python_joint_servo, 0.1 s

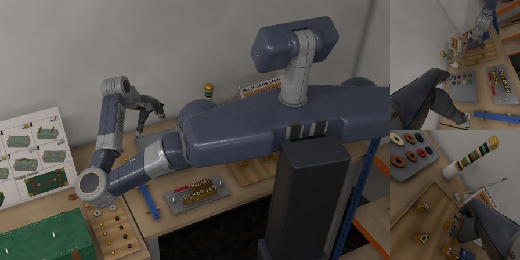R joints 28 50 -103 88 8 -77 65, 489 -86 868, 4 -30 -95, 99 13 0, 3, tips 15 33 124, 17 59 126, 7 44 68, -10 40 61, -21 40 55. L joints 85 69 -71 107 95 -83 -33, 404 301 1106, -1 0 -100, -63 78 0, 96, tips 15 12 123, 21 -106 124, 4 -106 125, -13 -107 122, -28 -104 102. Torso joints 685. Base. Camera -804 438 2147, 73 -17 -66, -23 -97 0
right.servo_j([0.492, 0.872, -1.800, 1.544, 0.139, -1.351, 1.134])
right.gripper.move(0.003)
right.move_thumb(0.015, 0.033, 0.124)
right.move_index(0.017, 0.059, 0.126)
right.move_middle(0.007, 0.044, 0.068)
right.move_ring(-0.010, 0.040, 0.061)
right.move_little(-0.021, 0.040, 0.055)
left.servo_j([1.491, 1.201, -1.244, 1.874, 1.657, -1.440, -0.578])
left.gripper.move(0.096)
left.move_thumb(0.015, 0.012, 0.123)
left.move_index(0.021, -0.106, 0.124)
left.move_middle(0.004, -0.106, 0.125)
left.move_ring(-0.013, -0.107, 0.122)
left.move_little(-0.028, -0.104, 0.102)
torso.move(0.685)
base.move(0.000, 0.000, 0.000)

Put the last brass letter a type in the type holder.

right.servo_j([0.523, 0.990, -1.780, 1.680, 0.260, -1.309, 0.956])
right.gripper.move(0.000)
right.move_thumb(0.017, 0.049, 0.120)
right.move_index(0.019, 0.044, 0.120)
right.move_middle(0.007, 0.044, 0.066)
right.move_ring(-0.010, 0.041, 0.059)
right.move_little(-0.021, 0.040, 0.054)
left.servo_j([1.491, 1.202, -1.243, 1.875, 1.658, -1.441, -0.577])
